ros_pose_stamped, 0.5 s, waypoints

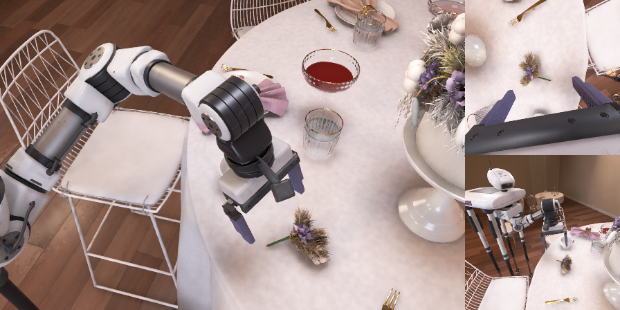R 688 -224 145, 25 -19 -95, -94 -29 -19, 110. Camera 458 -532 715, 29 59 -75, 90 -44 1
pose: {position: {x: 0.6882, y: -0.2241, z: 0.1446}, orientation: {x: -0.788, y: 0.594, z: -0.160, w: 0.001}}
gripper: {position: 0.1100}

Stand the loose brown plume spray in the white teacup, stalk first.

pose: {position: {x: 0.7186, y: -0.2430, z: 0.1228}, orientation: {x: -0.851, y: 0.492, z: -0.182, w: -0.022}}
